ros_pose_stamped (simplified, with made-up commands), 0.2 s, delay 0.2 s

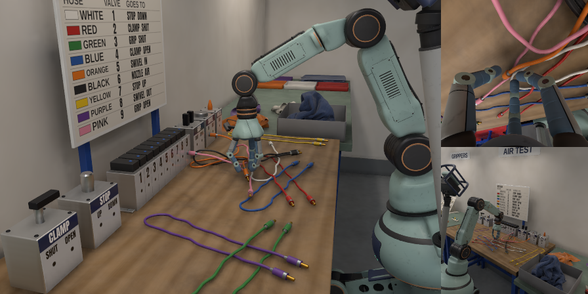R 425 90 36, -8 7 -99, -87 -49 4, 21, tips 0 -34 147, 10 6 146, -8 5 147. Base. Camera 179 1203 461, 28 -91 -30, -96 -29 -1
pose: {position: {x: 0.4255, y: 0.0904, z: 0.0364}, orientation: {x: -0.860, y: 0.507, z: 0.051, w: 0.009}}
gripper: {position: 0.0208}
thumb: {thumb_x: 0.0000, thumb_y: -0.0339, thumb_z: 0.1468}
index: {index_x: 0.0103, index_y: 0.0058, index_z: 0.1464}
middle: {middle_x: -0.0081, middle_y: 0.0048, middle_z: 0.1467}
base: {forward: 0.0000, left: 0.0000, turn_left: 0.000}

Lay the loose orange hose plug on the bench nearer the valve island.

pose: {position: {x: 0.4258, y: 0.0905, z: 0.0334}, orientation: {x: -0.860, y: 0.507, z: 0.050, w: 0.009}}
gripper: {position: 0.0204}
thumb: {thumb_x: 0.0000, thumb_y: -0.0305, thumb_z: 0.1468}
index: {index_x: 0.0093, index_y: 0.0054, index_z: 0.1464}
middle: {middle_x: -0.0081, middle_y: 0.0046, middle_z: 0.1464}
base: {forward: 0.0002, left: 0.0000, turn_left: 0.000}
